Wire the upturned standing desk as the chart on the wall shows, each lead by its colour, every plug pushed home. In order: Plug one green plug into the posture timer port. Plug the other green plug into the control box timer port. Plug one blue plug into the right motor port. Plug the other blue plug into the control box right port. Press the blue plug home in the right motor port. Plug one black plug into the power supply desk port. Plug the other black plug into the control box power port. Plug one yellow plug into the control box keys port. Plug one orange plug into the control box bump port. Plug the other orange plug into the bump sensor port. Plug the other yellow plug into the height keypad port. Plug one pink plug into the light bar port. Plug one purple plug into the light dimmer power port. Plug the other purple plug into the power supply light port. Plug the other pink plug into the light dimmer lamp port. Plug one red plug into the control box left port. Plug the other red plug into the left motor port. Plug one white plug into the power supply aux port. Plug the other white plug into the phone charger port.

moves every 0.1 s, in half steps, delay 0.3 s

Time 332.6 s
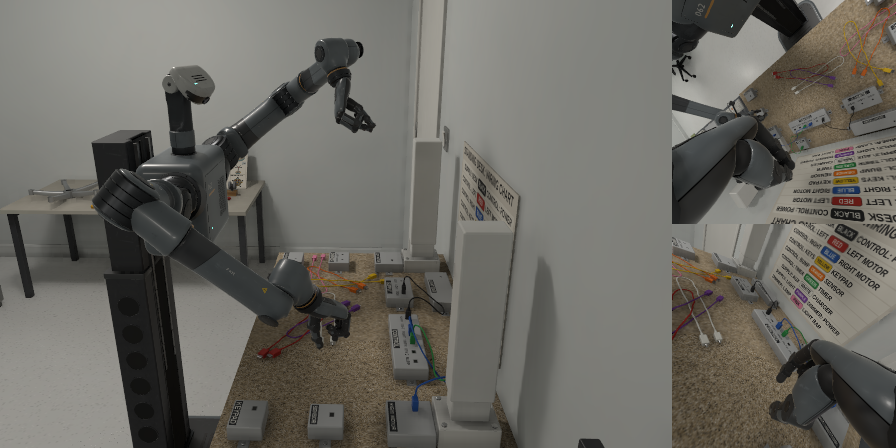C519 R497665517499600506586498552014t517525624i525568625m506543575r487540566e409569478 L523559609583554484555430546000t514459624i524450625m506456574r487460566e462549690

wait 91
L501508515504502499500t503499500i500499500e493498509
L503520529510504498500t503503500i501495501
L504532544514506497500t502510500i501486502
L506542554516508498500t503513500i502484501
L507552562521510498500i501485500
L506560566523510498500i501492498
L506566566523510500500i500497499
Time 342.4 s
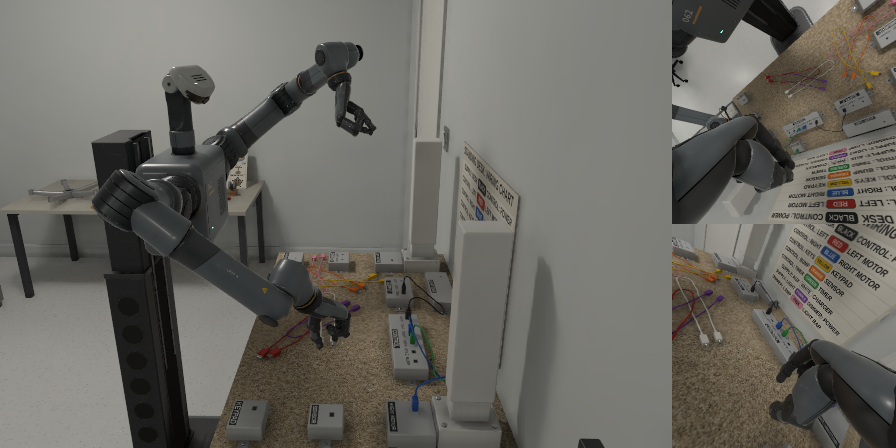C519 R497665517499600506585497552014t517525624i525568625m506543575r487540566e409569478 L523561613583554485555427541000t515461624i524450625m506456574r487460566e460550694

L505568562524510501500
L504570561523510504500
L505570558524510506500
L504574556524508506500
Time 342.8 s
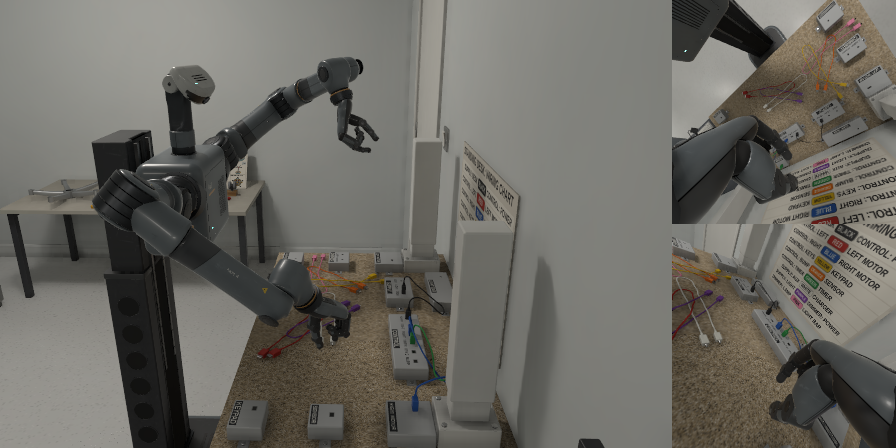C519 R497665517499600506586497552014t517525624i525568625m506543575r487540566e409569478 L525575629583554487556420523010t517472624i525434625m506456574r487460566e457555702

L502576551522508507500e489512515
L503578548523508508500
L505578545523510510500
L506580545521508511500
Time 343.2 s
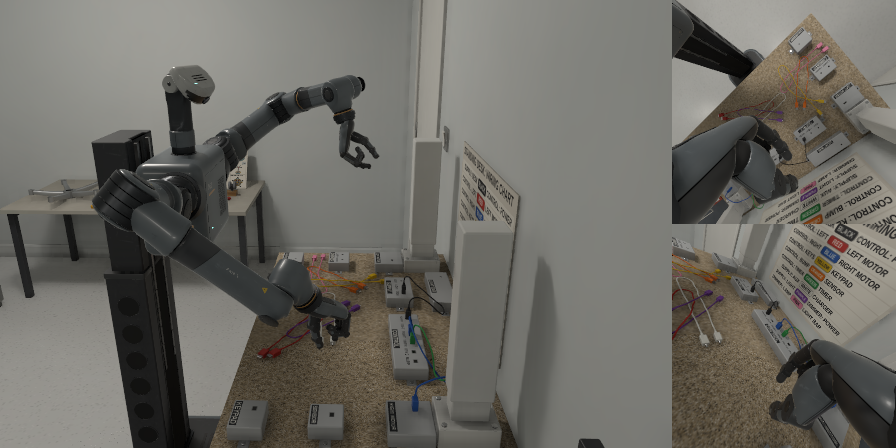C519 R497665517499600506586497552014t517525624i525568625m506543575r487540566e409569478 L526588640581558490559419507010t517472624i525435625m506456574r487460566e453559707

L506580543521508511500
L505582541521508511500
L504582537522508513500
L505584536520506514500
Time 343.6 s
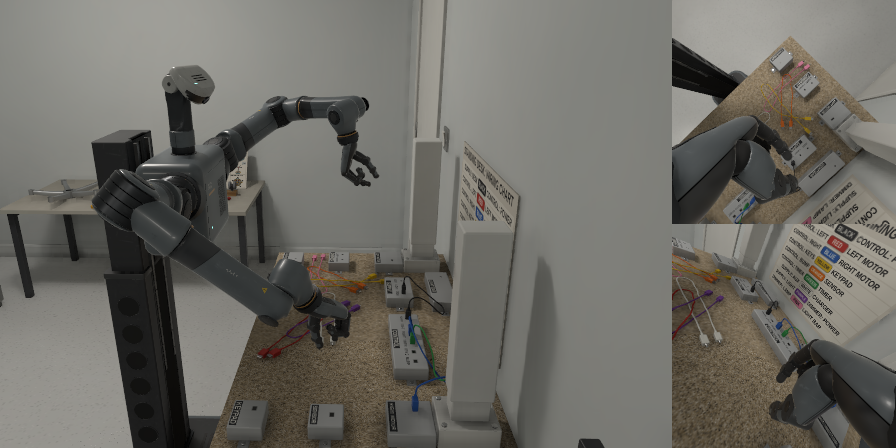C519 R497665517499600506586497552014t517525624i525568625m506543575r487540566e409569478 L528607652576565495564424488010t517472624i525435625m506456574r487460566e453563709

L507584534520506514500e522516490
L507584529520506514500
L506584526521506515500
L504586526521506515500
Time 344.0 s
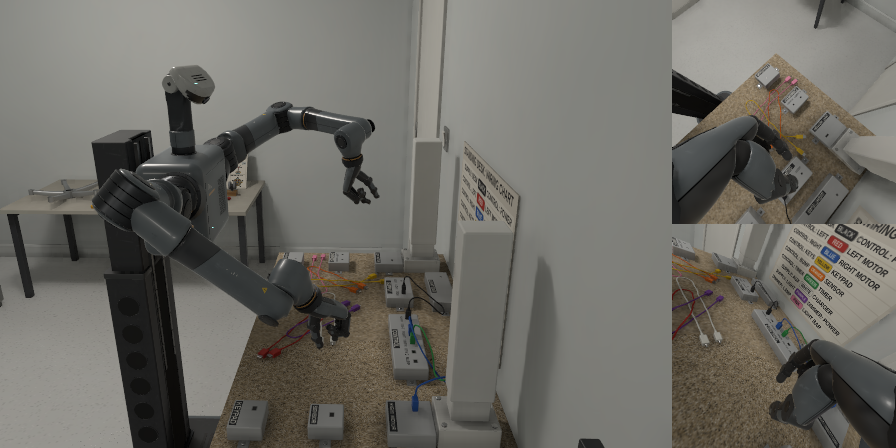C519 R497665517499600506586497552014t517525624i525568625m506543575r487540566e409569478 L529625660570572502569433473010t517472624i525435625m506456574r487460566e456567709

L506586526521506515500
L505588524519506516500
L503590520519504516500
L504590516519504516500
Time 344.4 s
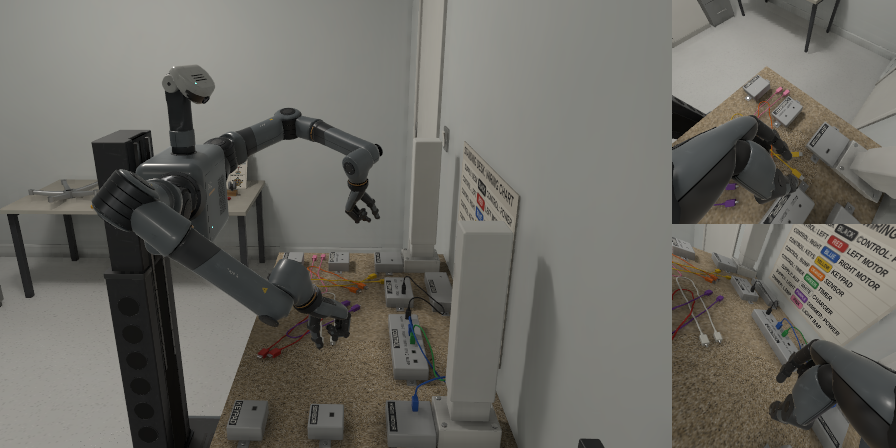C519 R497665517499600506586498552014t517525624i525568625m506543575r487540566e409569478 L530643667562578511574447460010t517472624i525435625m506456574r487460566e462572705

L505590513520504518500
L504592511520504518500e540548448
L502592510519504516500
L501584508518502514500
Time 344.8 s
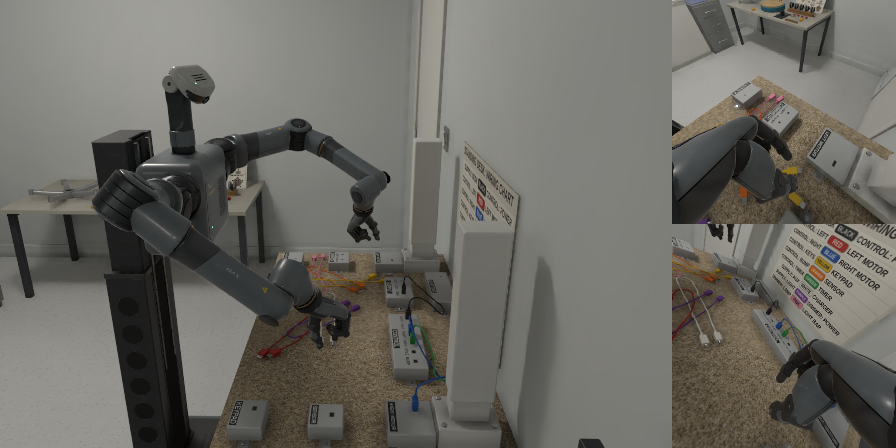C519 R497665517499600506586498552014t517525624i525568625m506543575r487540566e409569478 L531662671552583520578463450010t517472624i525435625m506456574r487460566e470581698

L502574506516502513500
L503558503513502510500
L501542502509500507500
L500520500
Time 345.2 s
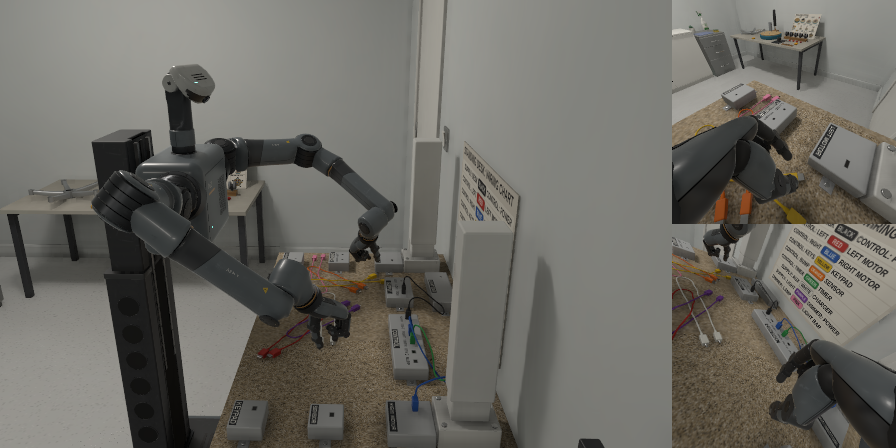C519 R497665517499600506586497552014t517525624i525568625m506543575r487540566e409570477 L532680674543585530581479445010t517472624i525435625m506456575r487460566e477593687

L500506500
hold
hold
L498504501
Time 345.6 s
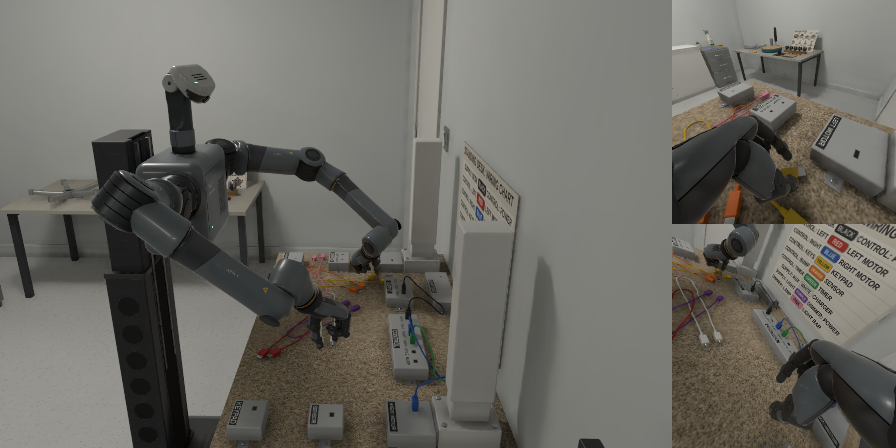C519 R497665517499600506586498552014t517525624i525568625m506543575r487540566e409570477 L532691674537585538582490443010t517472624i525435625m506456574r487460566e479600680

L498508501
L498512501
L498514501
L498516501
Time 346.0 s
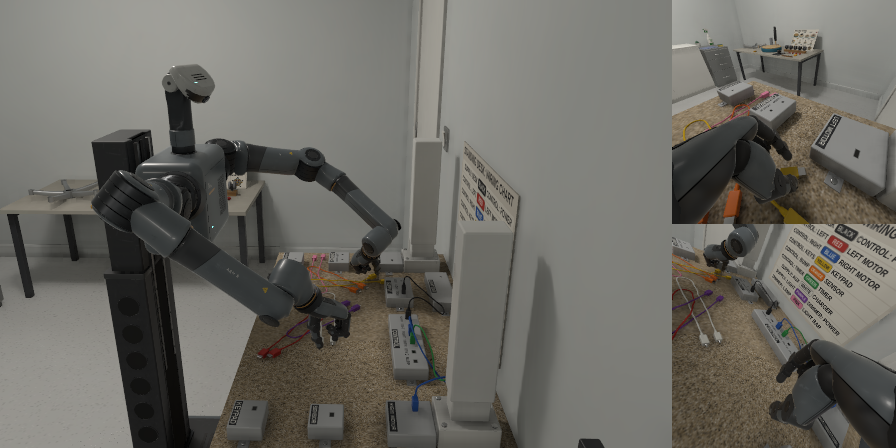C519 R497665517499600506586498552014t517525624i525568625m506543575r487540566e409570477 L532692675537585538582490443010t517472624i525435625m506456574r487460566e479601680

L498514501
L498512501
L498510501
hold
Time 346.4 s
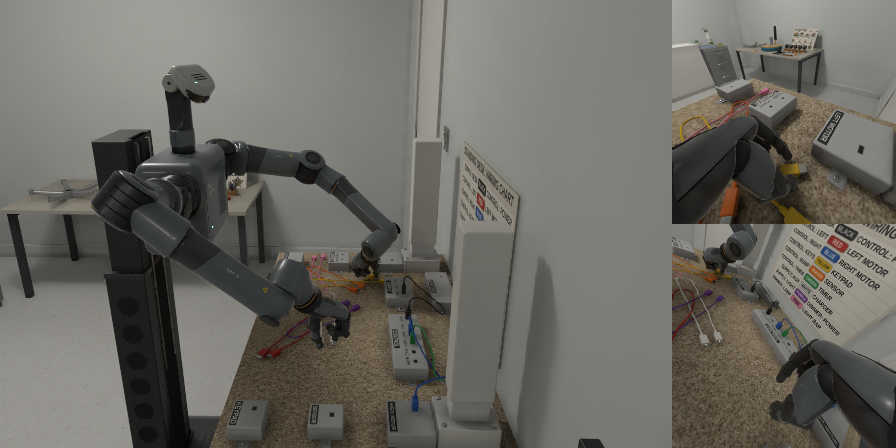C519 R497665517499600506586497552014t517525624i525568625m506543575r487540566e409570477 L532694675537585538582490443010t517472624i525435625m506456574r487460566e479603679

L500504500t499501500
L500504500
hold
hold
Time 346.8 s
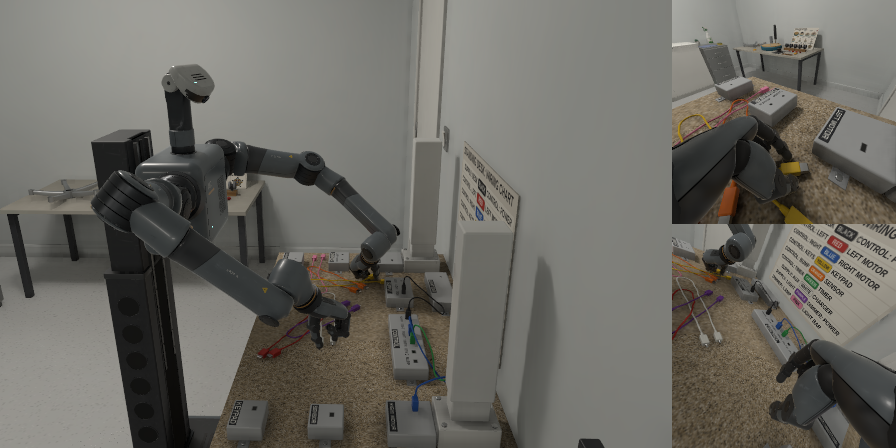C519 R497665517499600506586497552014t517525624i525568625m506543575r487540566e409570477 L532696675537585538582489443011t518472624i525435625m506456574r487460566e479604678

L500506500t498501500
L501508497i500499500
L501510497
Lt497502500
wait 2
L500506500t498496500i499505500
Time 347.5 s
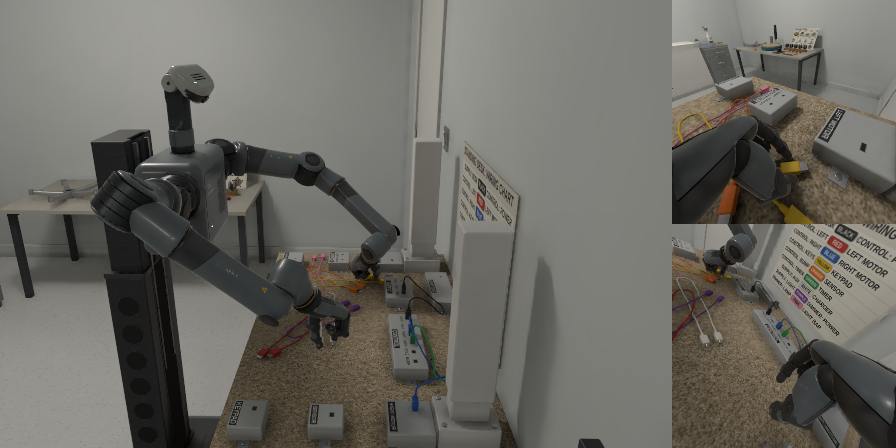C519 R497665517499600506585497552014t517525624i525568625m506543575r487540566e409570477 L532696674538585538582489443010t518472624i525434625m506456574r487460566e479604678

Lt499496500
L500504500i500505500
Lt499495500i500506500
Lt498495500i499505500
Lt498494500
Lt499492497i499507497
L499500503t500485495i499514494m500500497r500500498
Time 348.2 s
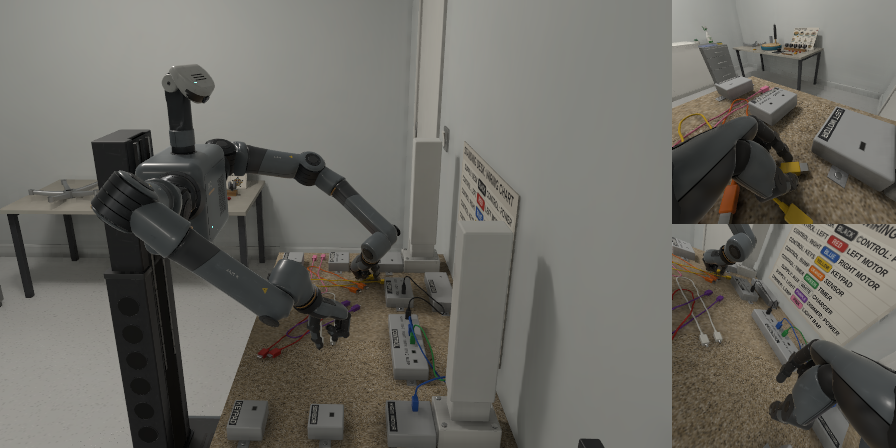C519 R497665517499600506586497552014t517525624i525568625m506543575r487540566e408570477 L532696674538585538581489443006t518470624i525439625m506456574r487460566e479604678

L499492503t501479492i499519491r500500497
L498482501m500500497
L497476499t503485495i499513495m500500497r500500497
L500482500t504491498i499508498m500500497r500500497
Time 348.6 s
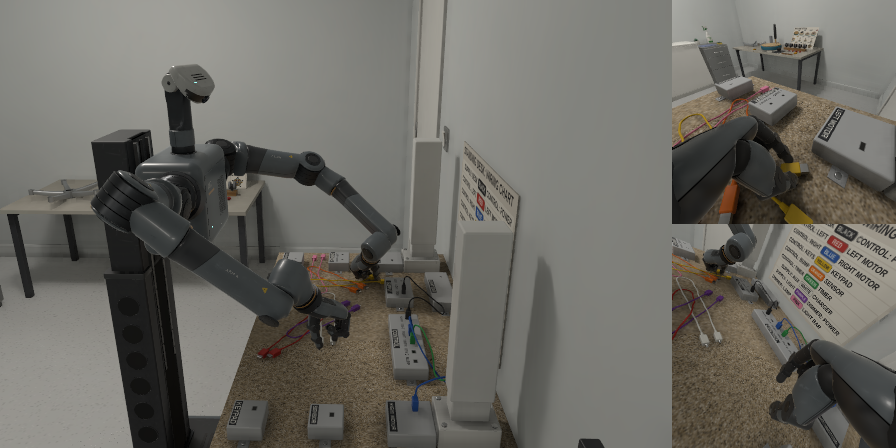C519 R497665517499600506586497552014t517525624i525568625m506543575r487540566e408570477 L532696674537585537581489443003t518469624i524442625m506456574r487460566e479604678

L500494500i499508497m500500497
Lt504491498i499509497m500500497r500500497
Lm500500497
hold
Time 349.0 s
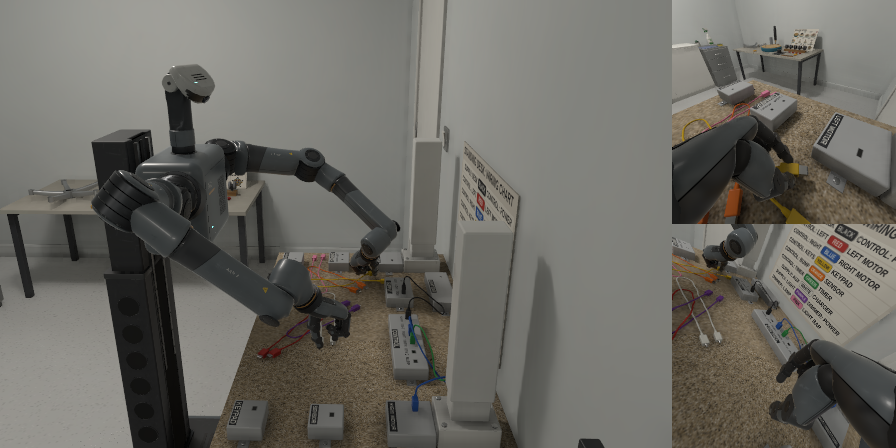C519 R497665517499600506586497552014t517525624i525568625m506543575r487540566e409570477 L532692674537585537581489443002t515468623i525442625m506456570r487460562e479601680

L500494500m500500497r500499498
L501484497497500497500
L502474495492500495500
L503464492488500492500m500499499r500499499
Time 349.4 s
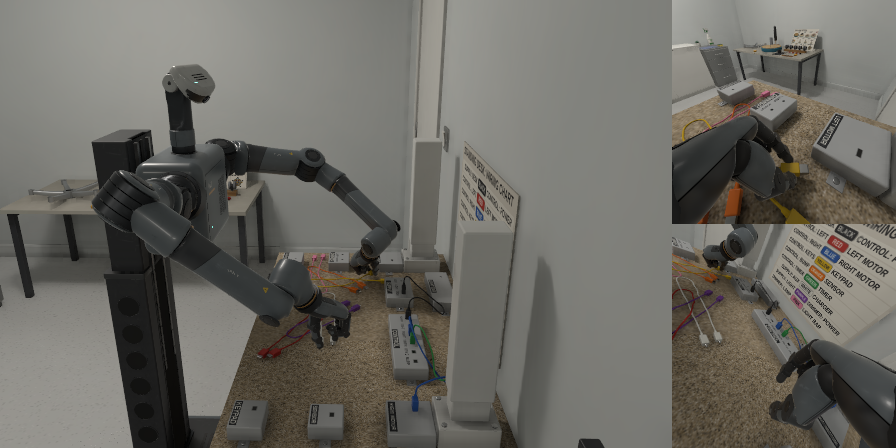C519 R497665517499600506586498552014t517525624i525568625m506543575r487540566e409570477 L532692674537585538582490443003t517468624i525441625m506456566r487460559e479601680

L504454488484498487500
L502450482481496484500
L503450480481494484500
L503452480479494485500
